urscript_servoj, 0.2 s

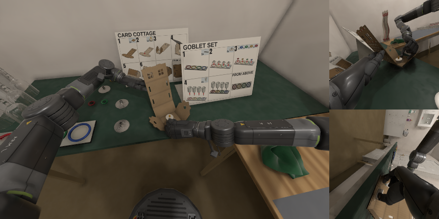R joints 96 47 -113 125 7 -14 1, 451 -8 20, 76 38 -53, -44 90 0, 19, tips 15 23 125, 15 70 126, 7 44 74, -10 41 66, -21 39 60. L joints 87 26 -75 38 139 -92 -70, 584 146 55, -37 -39 -84, -13 92 -37, 30, tips 56 -103 75, 27 -143 97, 4 -153 102, -18 -144 98, -40 -122 87. Torso joints 177. Base. Head 3 40. Camera 164 5 473, 64 4 -77, 5 -100 -1
servoj([1.6748, 0.8184, -1.9761, 2.1861, 0.1248, -0.2494, 0.0144]) # right
rq_move(204) # right
set_thumb([0.015, 0.023, 0.125]) # right
set_index([0.015, 0.070, 0.126]) # right
set_middle([0.007, 0.044, 0.074]) # right
set_ring([-0.010, 0.041, 0.066]) # right
set_little([-0.021, 0.039, 0.060]) # right
servoj([1.5106, 0.4615, -1.3131, 0.6560, 2.4266, -1.6021, -1.2174]) # left
rq_move(175) # left
set_thumb([0.056, -0.103, 0.075]) # left
set_index([0.027, -0.143, 0.097]) # left
set_middle([0.004, -0.153, 0.102]) # left
set_ring([-0.018, -0.144, 0.098]) # left
set_little([-0.040, -0.122, 0.087]) # left
set_torso([0.177])
set_base([0.000, 0.000, 0.0000])
set_head([0.0534, 0.6994])

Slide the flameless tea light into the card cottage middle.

servoj([1.6703, 0.7903, -1.9731, 2.1773, 0.1265, -0.2514, 0.0139]) # right
set_index([0.015, 0.069, 0.126]) # right
rq_move(176) # left
set_index([0.026, -0.142, 0.097]) # left
set_little([-0.039, -0.123, 0.085]) # left
